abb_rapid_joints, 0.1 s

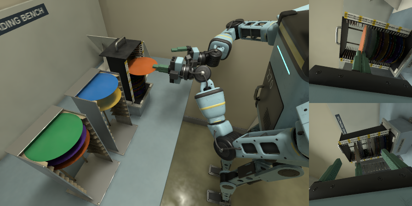R joints 75 55 -87 131 -27 -55 5, 505 -141 260, 93 37 0, 0 -1 -100, 110. L joints 40 -10 -42 104 -48 -62 -47, 560 -23 291, 100 -1 0, 0 0 -100, 0. Torso joints 500. Base. Camera 361 543 694, 24 -64 -73, -95 -31 -4
T_ROB_R: MoveAbsJ [75.1,55.2,-87.1,130.8,-27.2,-54.6,5.1], vmax, fine, tool0;
T_ROB_R: g_MoveTo 110.0;
T_ROB_L: MoveAbsJ [39.6,-10.0,-42.4,104.0,-47.6,-61.7,-47.2], vmax, fine, tool0;
T_ROB_L: g_MoveTo 0.0;
Set_torso [499.8];
Set_base [0.0,0.0,0.0];

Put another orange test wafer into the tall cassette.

T_ROB_L: MoveAbsJ [41.6,-10.2,-41.1,100.6,-46.8,-59.9,-46.2], vmax, fine, tool0;
